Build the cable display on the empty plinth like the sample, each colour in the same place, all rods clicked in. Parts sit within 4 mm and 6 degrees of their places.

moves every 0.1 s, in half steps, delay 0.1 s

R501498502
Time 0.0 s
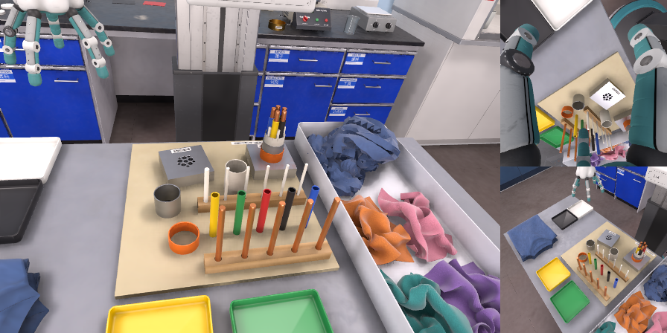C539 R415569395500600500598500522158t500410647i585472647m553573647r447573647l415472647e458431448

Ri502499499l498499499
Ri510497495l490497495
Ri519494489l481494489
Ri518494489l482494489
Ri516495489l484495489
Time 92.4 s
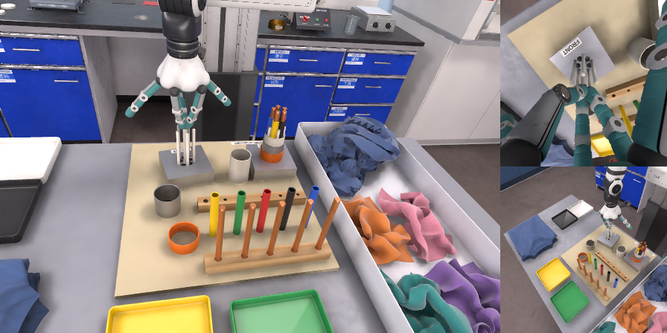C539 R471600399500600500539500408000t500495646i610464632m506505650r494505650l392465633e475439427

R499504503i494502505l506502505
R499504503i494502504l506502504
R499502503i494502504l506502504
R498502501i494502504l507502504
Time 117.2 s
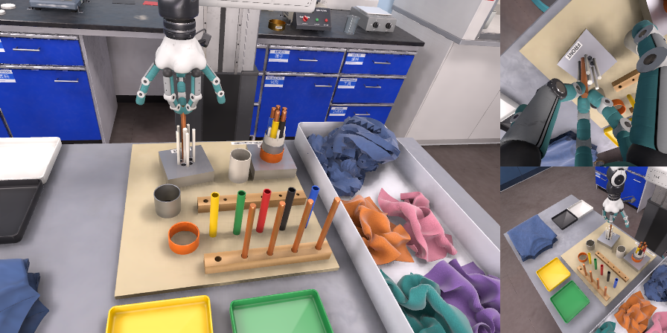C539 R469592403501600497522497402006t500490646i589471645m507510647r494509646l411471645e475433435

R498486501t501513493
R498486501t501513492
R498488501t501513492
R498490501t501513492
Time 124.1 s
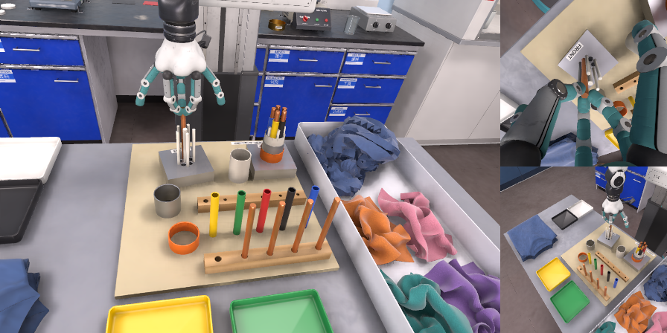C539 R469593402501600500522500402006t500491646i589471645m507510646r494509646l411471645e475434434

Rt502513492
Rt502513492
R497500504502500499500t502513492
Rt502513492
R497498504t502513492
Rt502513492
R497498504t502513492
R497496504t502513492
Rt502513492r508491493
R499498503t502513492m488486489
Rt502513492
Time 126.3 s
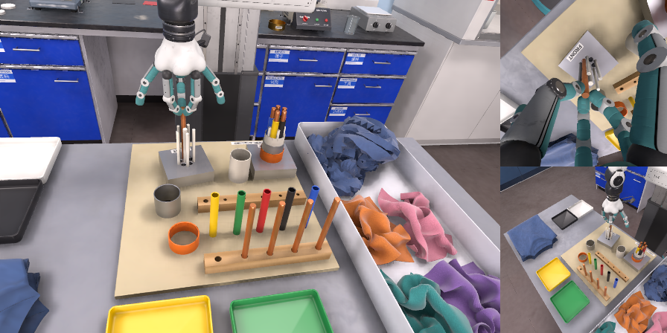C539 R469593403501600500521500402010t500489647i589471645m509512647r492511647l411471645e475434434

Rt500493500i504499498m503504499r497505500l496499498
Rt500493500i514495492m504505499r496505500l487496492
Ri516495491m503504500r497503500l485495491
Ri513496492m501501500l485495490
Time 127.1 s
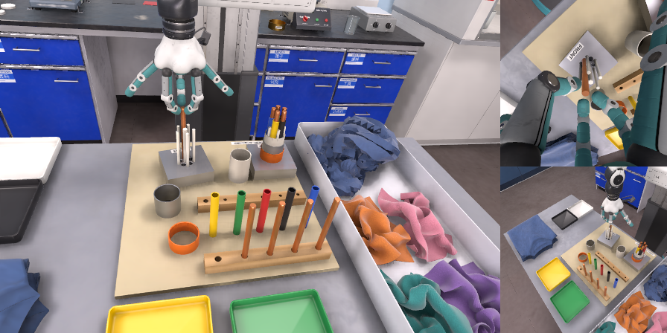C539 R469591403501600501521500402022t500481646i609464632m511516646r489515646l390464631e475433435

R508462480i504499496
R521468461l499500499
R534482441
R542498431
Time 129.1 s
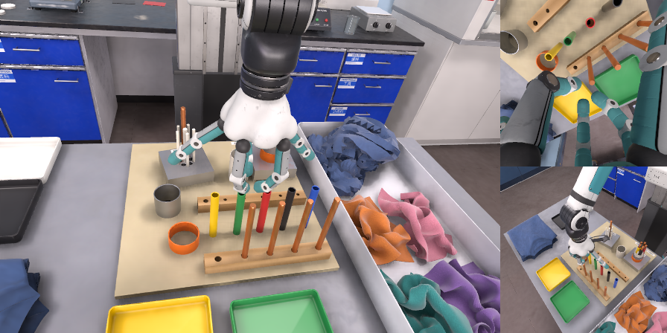C539 R506585338500600501521501402022t500481646i609465633m511515646r489515646l387463629e495453413

R505530491
R501530497
R498526501
R499522503498500501500
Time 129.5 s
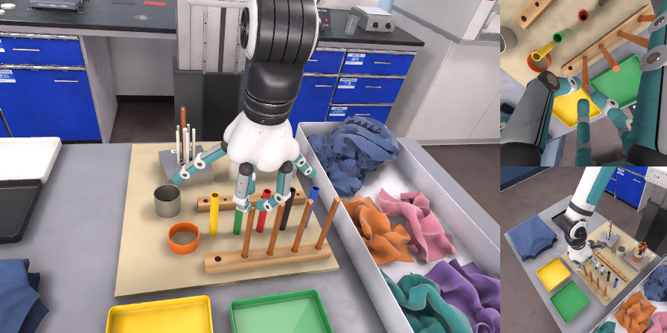C539 R508592336500600500521500402022t500481646i609465633m511515646r489515646l387463629e496459409

R499518503
R500512500
R500506500
hold
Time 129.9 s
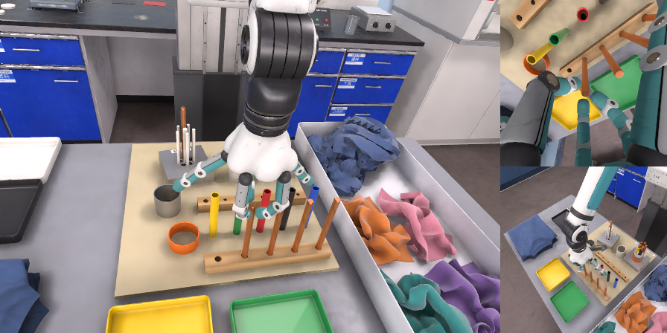C539 R508596336500600500521500402022t500481646i609465633m511515646r489515646l387463629e497461408

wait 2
Rt500502500m499499500r502498500
Rt500504500m498497500r503496500
Rr503496500
Rt500504501m498497501r503496500
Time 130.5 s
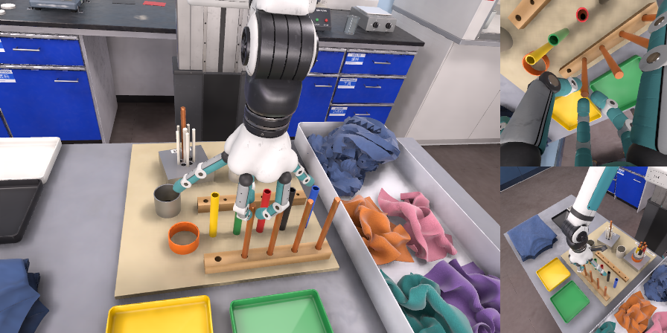C539 R508596336500600500521500402018t500483646i609465633m511514646r490513647l387463629e497462408

Rt500504501m498497501r503496500
Rt500505500m497496500r503496500
Rt500506500m496495500r504496500
Rt500502499m499498499r501498499
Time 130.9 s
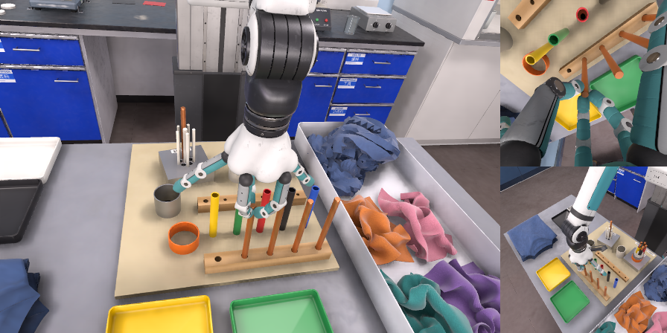C539 R508596336500600500521500402009t500488647i609465633m508511647r493509647l387463629e497462408

Rt500507495i502499498m496494495r504494495l502501502
Rt500513491i499500501m493490492r507490492l505502505
Rt500516489i496501503m491488491r509489491l506502505
Rt500515490i495502504l506502505
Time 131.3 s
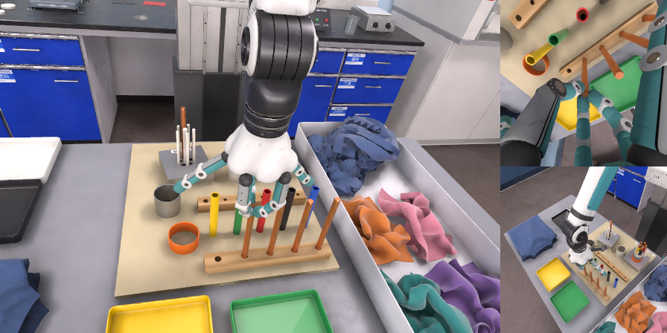C539 R508596336500600500521500402006t500489647i608465633m508510647r494508646l389464631e497462408

Rt500514491i494502504l506502505
Ri494502504l506502505
Ri494502504l506502504
R499494503i494502504l506502504
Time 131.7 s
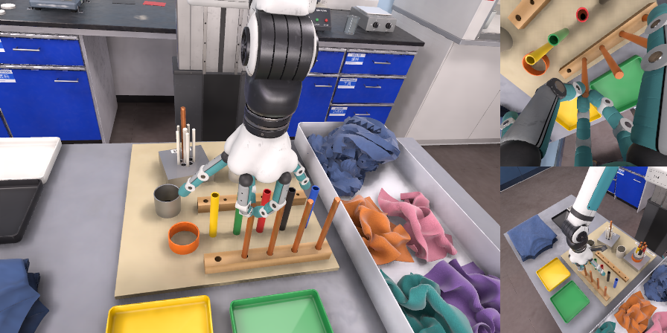C539 R508596336500600500521500402005t500490646i601467638m507510647r494507646l396467637e497462408

R499490503i493502504l506502504
R498482501l507502504
R496472502i496502502
R496460502i496501502
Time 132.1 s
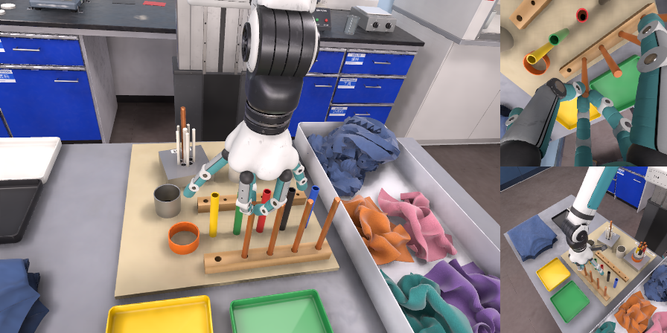C539 R508595336500600500521500402005t500490646i594469643m507510647r494507646l404469642e497461408

R499452503i496501502l503501501
R501442502
R499428503i498501501l503501501
R497418504
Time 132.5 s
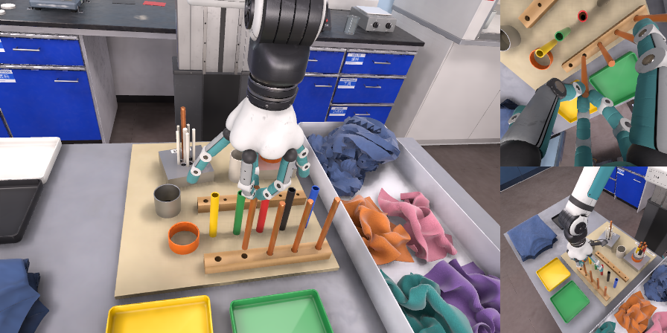C539 R508585336500600500521500402005t500490646i590470645m507510647r494507646l409471644e496455412

R493414508
R484418517502496499500
R474430533502488499500
R464446549500484500500
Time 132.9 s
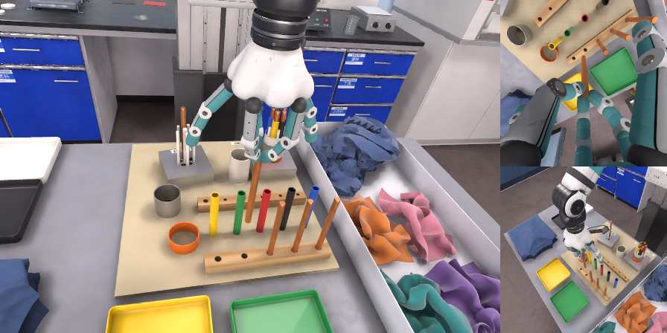C539 R507567337500600500523500403005t500490646i589471645m507510647r494507646l410471645e494445420

R456468564500482500500
R453486572500480500500
R454496574500476500500
R453498572503476501500
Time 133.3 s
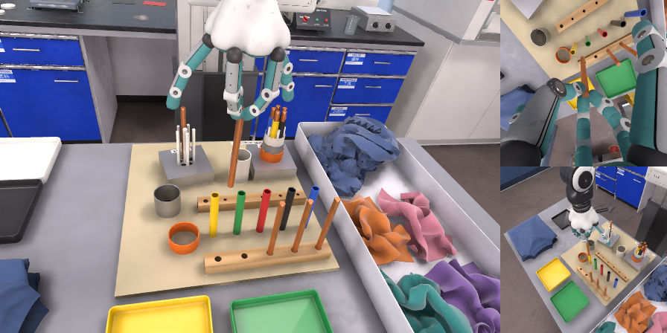C539 R498560350500600499536499407005t500490646i589471645m507510647r494507646l410471645e490435432

R453500572503476501500
R452502575500476500500
R452500575500476500500
R453498572500478500500
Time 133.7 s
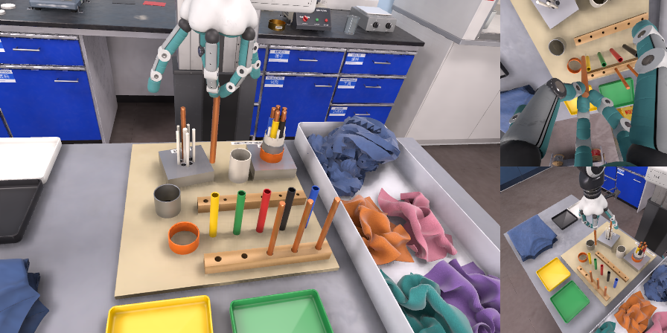C539 R488560366500600499553499415005t500490646i589471645m507510647r494507646l410471645e486429442

R456496568501482502500
R459496562501486502500
R465496555502488499500
R467498552502492499500
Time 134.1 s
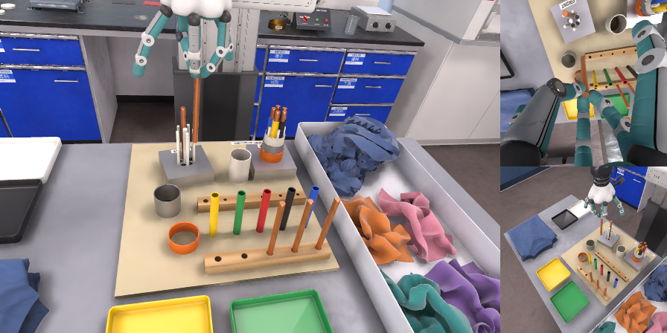C539 R479560380500600499564499423005t500490646i589471645m507510647r494507646l410471645e483424452

R468498549501496502500
R470498548
R475498544
R478500537
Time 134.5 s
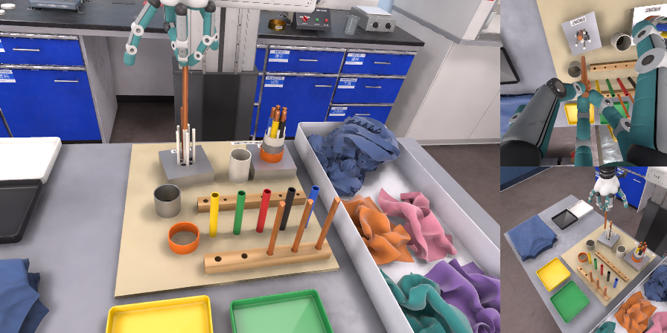C539 R472560391500600500567500426005t500490646i589471645m507510647r494507646l410471645e482422459

R479504530
R483510524
R488514517
R493514508t500513492m491487491r508491493
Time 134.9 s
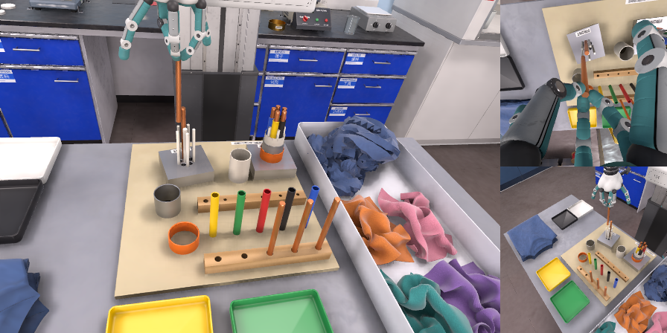C539 R468561398500600500567500426005t500490646i589471645m507510647r494507646l410471645e481421463

R495510503
R496506502
R499502503
hold
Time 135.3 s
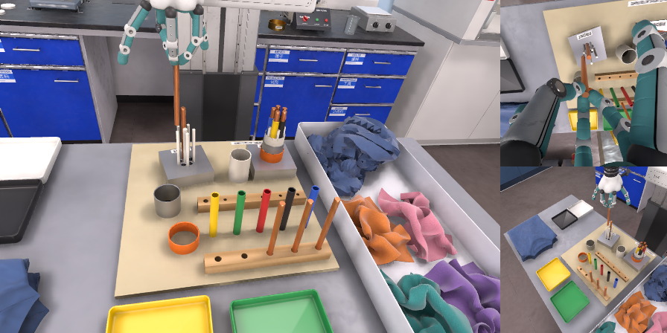C539 R467564398500600500567500426005t500490646i589471645m507510647r494508646l410471645e480422461

hold
R500502500499500498500
R499504498
R499506498501500497500
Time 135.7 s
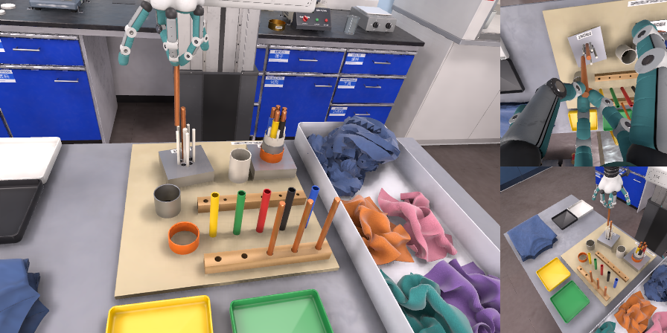C539 R467564398500600500567500426005t500490646i589471645m507510647r494508646l410471645e480422460

R499510498
R497518499499500498500
R495526503499500498500
R495538504499500498500
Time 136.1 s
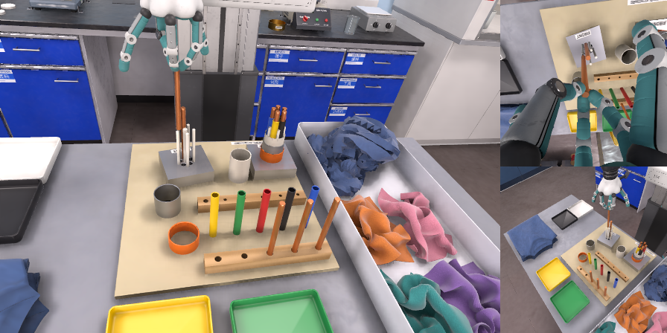C539 R467567398502600500567499426005t500490646i589471645m507510647r494508646l410471645e479423457

R495548504501500497500
R496550502
R499548498
R499542498
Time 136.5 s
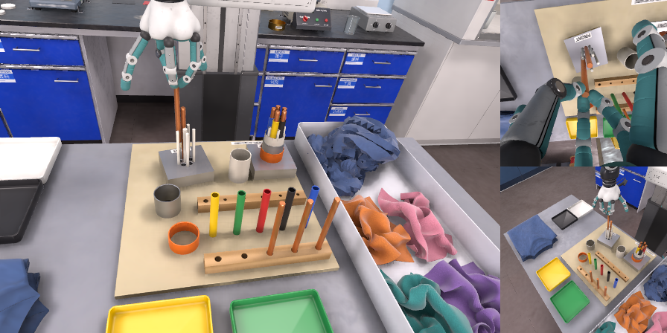C539 R466577398503600501567498426005t500490646i589471645m507510647r494508646l410471645e476427448

R498538501
R499528503
R499518503
R499510503
